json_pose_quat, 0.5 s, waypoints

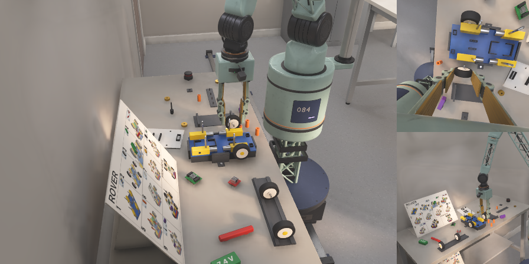R 355 -375 77, -1 0 -100, 1 -100 0, 56. Base. Camera 1445 -585 798, -81 6 -58, 9 100 -3
{"arm": {"position": [0.355, -0.375, 0.077], "rotation": [0.000, 1.000, 0.007, -0.003], "gripper": 0.056}, "base": [0.000, 0.000, 0.000]}

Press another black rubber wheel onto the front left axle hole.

{"arm": {"position": [0.359, -0.375, 0.066], "rotation": [0.000, 1.000, 0.011, 0.002], "gripper": 0.044}, "base": [0.001, 0.000, 0.000]}
